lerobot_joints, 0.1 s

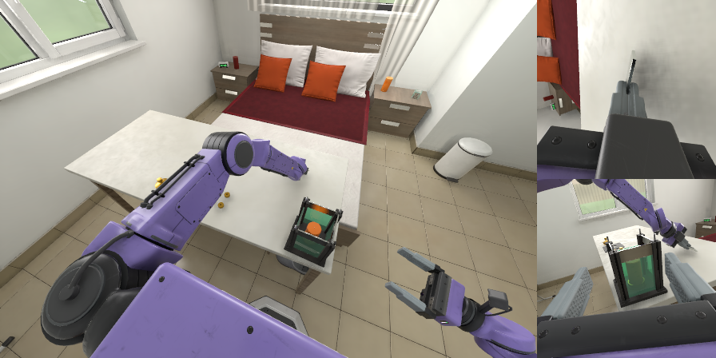R joints 124 112 24 121 151 65 -136, 356 -227 189, 28 96 4, 96 -28 0, 94. L joints 99 -2 21 61 -109 -24 23, 730 129 37, 71 2 -71, -71 -2 -71, 3. Torso joints 758. Base. Camera 120 30 689, 58 25 -77, 40 -92 0
{"right_j1.pos": 123.9, "right_j2.pos": 111.5, "right_j3.pos": 23.6, "right_j4.pos": 121.1, "right_j5.pos": 151.2, "right_j6.pos": 65.2, "right_j7.pos": -135.9, "right_grip.pos": 100, "left_j1.pos": 99.3, "left_j2.pos": -1.6, "left_j3.pos": 20.6, "left_j4.pos": 61.4, "left_j5.pos": -109.3, "left_j6.pos": -24.4, "left_j7.pos": 22.9, "left_grip.pos": 3, "t1.pos": 758.4, "forward.pos": 0.0, "left.pos": 0.0, "turn_left.pos": 0.0}

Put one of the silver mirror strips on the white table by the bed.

{"right_j1.pos": 123.9, "right_j2.pos": 111.5, "right_j3.pos": 23.6, "right_j4.pos": 121.1, "right_j5.pos": 151.2, "right_j6.pos": 65.2, "right_j7.pos": -135.9, "right_grip.pos": 100, "left_j1.pos": 99.1, "left_j2.pos": -1.4, "left_j3.pos": 20.6, "left_j4.pos": 61.4, "left_j5.pos": -110.0, "left_j6.pos": -24.3, "left_j7.pos": 23.4, "left_grip.pos": 5, "t1.pos": 758.4, "forward.pos": 0.2, "left.pos": -0.2, "turn_left.pos": 0.0}
